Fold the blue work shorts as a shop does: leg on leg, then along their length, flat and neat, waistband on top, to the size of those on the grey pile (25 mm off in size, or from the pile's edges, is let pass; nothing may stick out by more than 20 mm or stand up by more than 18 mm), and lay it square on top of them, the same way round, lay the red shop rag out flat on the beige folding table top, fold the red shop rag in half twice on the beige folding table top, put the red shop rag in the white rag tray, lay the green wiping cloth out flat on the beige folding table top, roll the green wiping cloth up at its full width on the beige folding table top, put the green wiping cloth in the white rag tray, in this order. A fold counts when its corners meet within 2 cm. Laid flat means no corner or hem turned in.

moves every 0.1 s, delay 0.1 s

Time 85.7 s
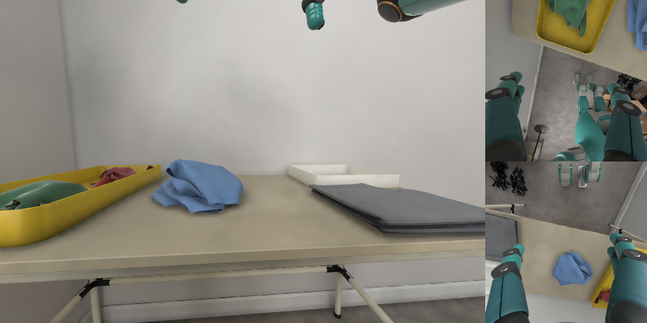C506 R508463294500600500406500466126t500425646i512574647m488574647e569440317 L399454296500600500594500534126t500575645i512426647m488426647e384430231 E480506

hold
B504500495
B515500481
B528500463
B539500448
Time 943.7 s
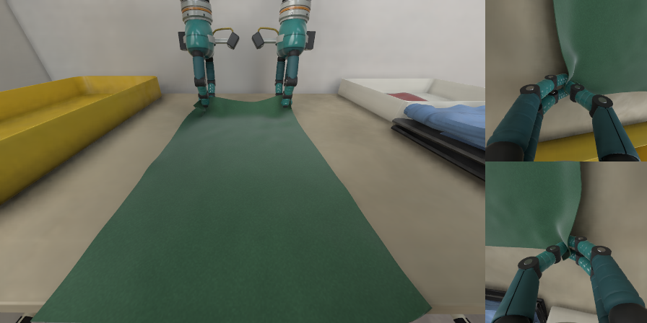C534 R528523355498598480500520598000t500494646i512504648m488505647e572460306 L480523355502598480499480402000t500503645i512496647m488498646e436461306 E500534

R500503508499500500500 L500503507
R500503507 L500503507
R501504507499500499500 L500503507500500501500
R501503505 L500503505499500501500
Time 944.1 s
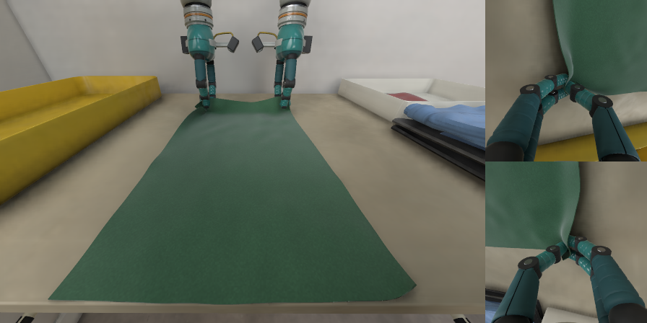C534 R528525358498598478500522598000t500494646i512504648m488505647e565462306 L480525359502598479499479402000t500503645i512496647m488498646e442462307 E500534

R500502503 L500503503
R500501502
hold
hold
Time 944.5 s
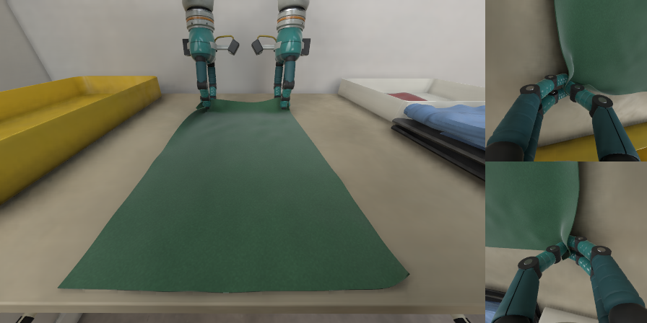C534 R528526360499597478500522597000t500494646i512504648m488505647e561462306 L480526360502597478499478403000t500503645i512496647m488498646e447463306 E500534

hold
hold
R499500501t500515493i500487494m500489495 L500499502t500486493i500514494m500510495
R499499503501500501500t500507495i500495496m500496497 L501499504501500500500t500495496i500506496m500503497
R499499505503500501500t500495498i500507498m500507499 L501499505503500500500t500508499i500494498m500491499
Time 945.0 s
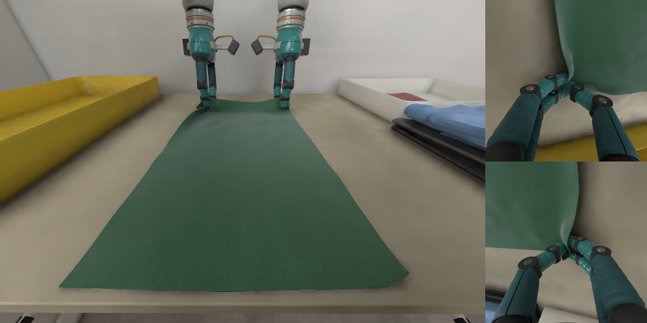C534 R528526360499597478500522598000t500494646i512504648m488505647e561462306 L480526360502597478499478402000t500503645i512496648m488498646e447463306 E500534

R500500506504500500500t500488499i500513499m500513500 L500499507504500500500t500515500i500487499m500485500
R499500507504500500500t500487500i500514499m500513500 L500499508504500500500t500516501i500486500m500484501
R500500509504500500500 L500499509504500500500
R500500509504500500500t500496500i500505500m500504500 L500499509504500500500t500504500i500495500m500495500
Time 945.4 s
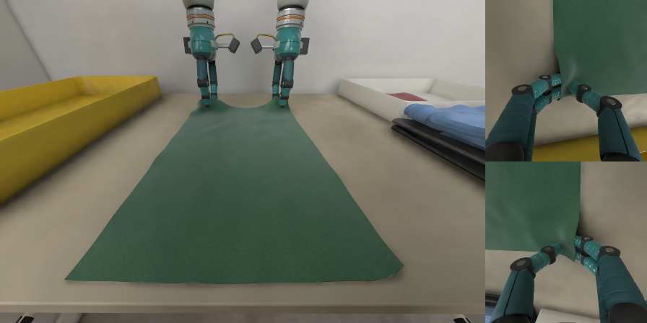C534 R527526363498599483500517599012t500485645i512514646m488514647e561462306 L481525363502598483499483402012t500515645i512486646m488486646e448462306 E500534

R500500508505500500500m500501500 L500499509505500500500i500499500m500499500
R500500508505500500500 L500500508505500499500m500501500
R501500507504500500500i500499500 L499500506504499499500
R500499505504500500500 L499499505504499500500
